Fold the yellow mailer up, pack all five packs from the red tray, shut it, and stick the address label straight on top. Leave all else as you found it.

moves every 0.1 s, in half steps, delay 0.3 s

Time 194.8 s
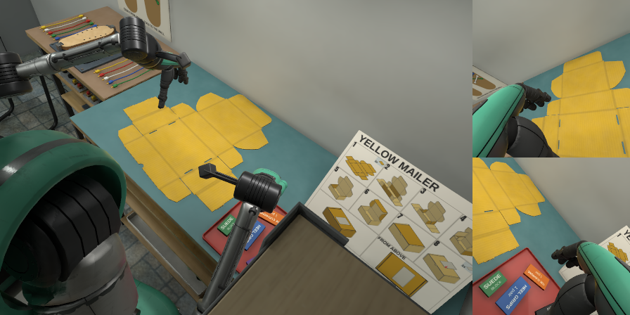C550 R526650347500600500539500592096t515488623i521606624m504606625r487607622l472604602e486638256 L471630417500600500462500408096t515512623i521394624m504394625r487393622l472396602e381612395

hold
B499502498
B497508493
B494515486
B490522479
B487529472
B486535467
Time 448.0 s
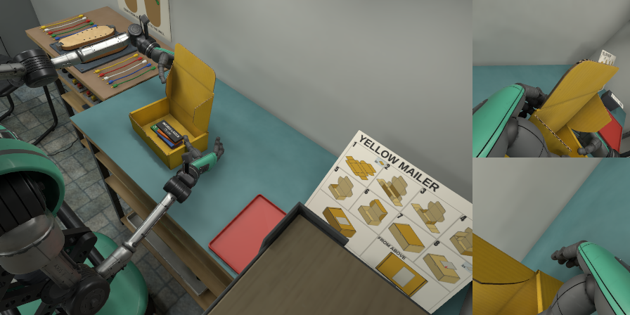C550 R490688427475510596596517523096t527492623i521604625m504606625r487607622l472604602e431687305 L466657466528532409407487467073t516497624i521410625m504409626r487408621l473407608e362648454

L501498506
R496516499t483502500 L499496509t499500500i500506500m500505500r500506500l499504501
R496518499t482502500 L499496509i500505500m500505500r500505500l499506500
L500498510t501500500i500505500m500505500r500505500l500506500
Rt481502500 L500498510t501500500i500505500m500505500r500505500l500505500
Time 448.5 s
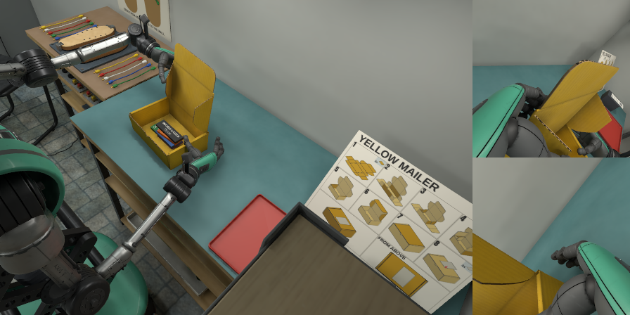C550 R490688427475510596596517523096t526492623i521604625m504606625r487607622l472604602e431687305 L466657466528532409407487467070t515498624i521414625m504413626r487413621l473411609e362648454

R497520500t480502499 L500498507i500505500m500505500r500505500l500506500
Rt480502499 L500498507i500505500m500505500r500505500l500506500
L501498506500500500500i500505500m500506500r500505500l500505500
R497520500t480502499 L500500503502500497500i500505500m500506500r500505500l500505500
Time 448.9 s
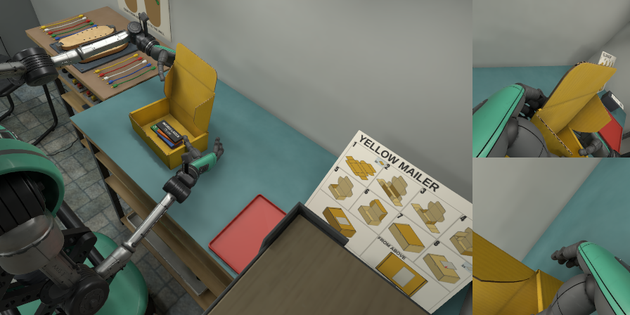C550 R490688426475510596596517523096t526492624i521604625m504606625r487607622l472604602e431687305 L465656468528532409407487467065t515500624i521420625m504419626r487419621l473417609e362647454

L498500499503500495500i499500500m500506500r500505500l500505500
R496520499 L497502498503500495500i500499500m500506500r500505500l500505500
L497502498504500498500m500506500r500504500l500505500
Rt481502499 L497502498504500498500t500491501i500504500m500502499r500504500l500503500
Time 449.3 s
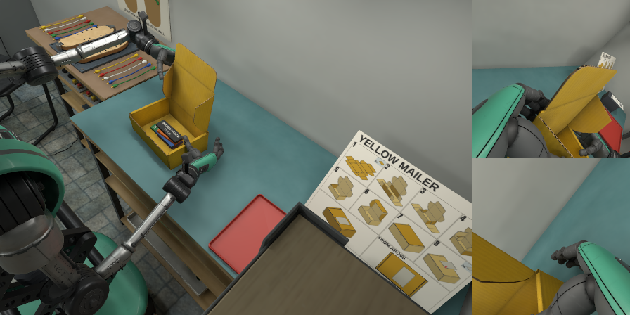C550 R490688427475510596596518523096t526491623i521604625m504606625r487607622l472604602e431687305 L465656469528532409407487467061t515500624i521424625m504425626r487424621l473423609e362647454

Rt481502499 L498502496503500495500t500490501e487504505
L500502497503500495500t500490501i500505500m500502499r500503500l500501500
Rt480502499 L500500497i500504499m500504499l500502500
Rt484502500 Lt500495500i500505499m500505499r500502500
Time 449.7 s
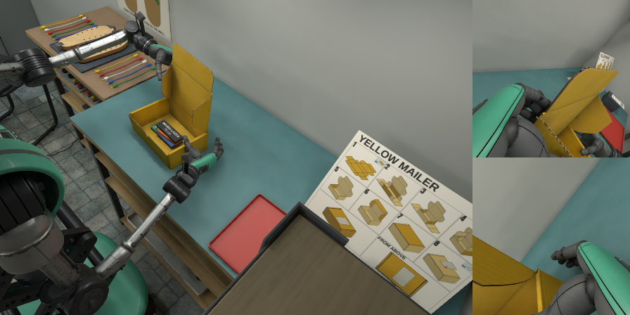C550 R490688426475510596596518523096t526491623i521604625m504606625r487607622l472604602e431687305 L464656468529534411406492466057t515500624i521425625m504430626r487431621l473430609e360648454

Rt485502500 Lr500502500l500502500
Rt486503500 Lt501495499i500504499m500504499r500502500l500502500
Rt487503500 Li500504499m500504499r500502500l500502500
Lt501494499i500506499m500506499r500503500l500504500
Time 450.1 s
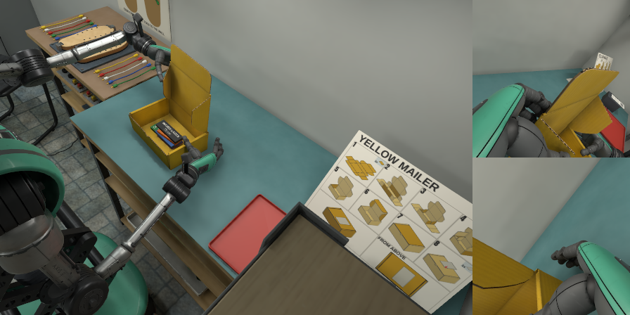C550 R490688426475510596596518523096t526490623i521604625m504606625r487607622l472604602e431687305 L463656468530535411406494466048t515493625i521429625m504431625r487434621l473432609e358649455

Lt500493500i500506500m500506499r500504500l500504500
Lt500493500i500506500m500506499r500504500l500504500
Rt485503500 Lt500493500i500505500m500506499r500504500l500503500
L499500502t500492499i500506499m500507499r500504500l500504500
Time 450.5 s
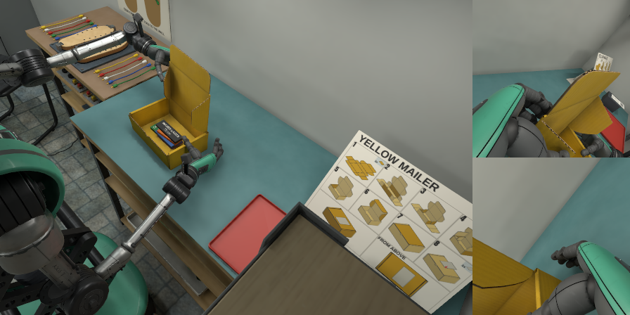C550 R489689426475510596596517523096t528489623i521604625m504606625r487607622l472604602e431687305 L463656468530535411406494466043t515490624i521431625m504434625r487436621l473435609e358649455

L497500500t501491499i500507499m501507499r500504500l500504500
L497500498t501489499i500508499m501507499r500505500l500504500
Lt501489499i500507499m501508498r501502499l500503500
L498500499t501488499i500507499m500508498r501503499l500503500
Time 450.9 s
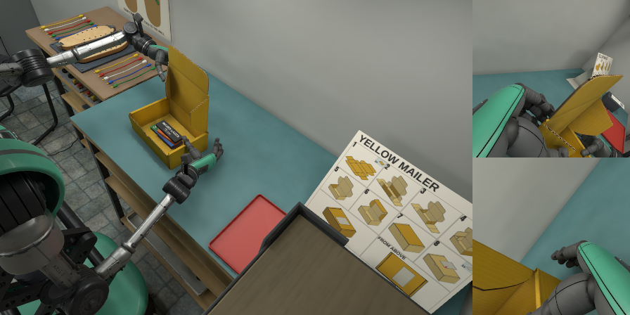C550 R489689426475510596596517523096t528489623i521604625m504606625r487607622l472604602e431687305 L463656468530535411406494466034t515486624i521436625m504438625r487441622l473439609e358649455

Lt500488498i499508498m500508498l500504500
Lt500488498i499509498m500508498r500501500l500504500
L502500501t500489498i499509498m500508498l500505500
Lt500489498i500508498m500508498l500504500
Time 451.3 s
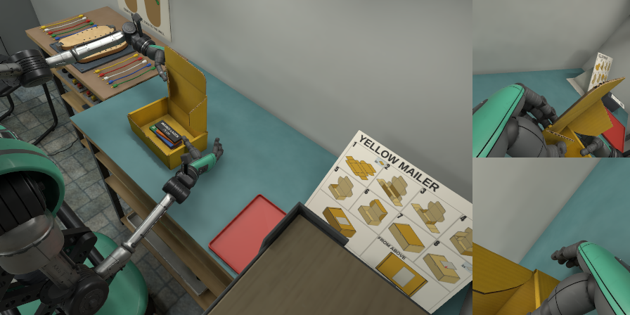C550 R489689427475510596596517523096t528489623i521604625m504606625r487607622l472604602e431687305 L463656467530535411406494466020t515478624i521442625m504444625r488444621l473444609e357650455

Lt501489498i500509498m500508498l500503500
Lt501486496i500510497m501509497r500501500
Lt501483496i499511497m501510497
Lt501482495i499511496m501510496
